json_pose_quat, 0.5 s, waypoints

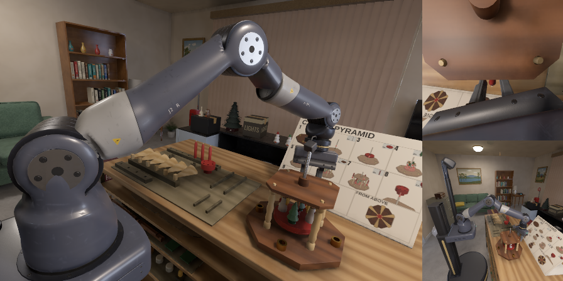R 591 -280 982, -13 -4 -99, -28 96 0, 29. Base. Camera -52 -377 1287, 77 57 -30, 61 -79 7
{"arm": {"position": [0.591, -0.280, 0.982], "rotation": [0.066, 0.139, -0.988, 0.012], "gripper": 0.029}, "base": [0.000, 0.000, 0.000]}

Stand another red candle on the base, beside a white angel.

{"arm": {"position": [0.593, -0.274, 1.029], "rotation": [0.066, 0.144, -0.987, 0.012]}}
